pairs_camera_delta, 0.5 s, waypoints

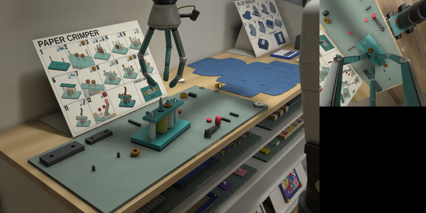R 11 -69 927, -1 90 43, -22 42 -88, 41, tips 0 -26 199, 23 14 199, -24 14 200. Base. Camera 485, -1 -92 -40

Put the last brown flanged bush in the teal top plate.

position x=-40 y=+38 z=-44 rotation rx=-0.8 ry=+31.7 rz=+14.0 grip=-1 index index_x=+0 index_y=+0 index_z=+0 middle middle_x=+0 middle_y=+0 middle_z=+0 | base forward=+0 left=+0 turn_left=+0.0
